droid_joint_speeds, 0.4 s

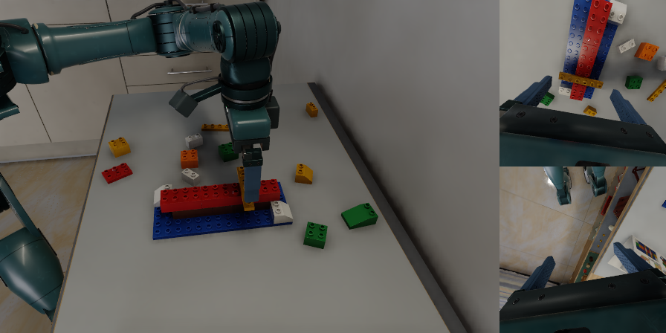R joints 114 17 -68 94 -63 115 -92, 351 -34 285, 0 0 -100, 0 100 0, 110. L joints 64 81 -46 101 90 -108 76, 387 463 100, 0 0 -100, -84 54 0, 110. Torso joints 255. Base. Camera 691 183 463, -54 52 -66, 68 73 2

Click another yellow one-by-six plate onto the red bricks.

[0.00, 0.00, 0.00, 0.00, 0.00, 0.00, 0.00, 0.00, -0.09, 0.30, -0.01, 0.14, 0.14, 0.14, 0.40, 0.00, 0.000, 0.000, 0.000, 0.000]
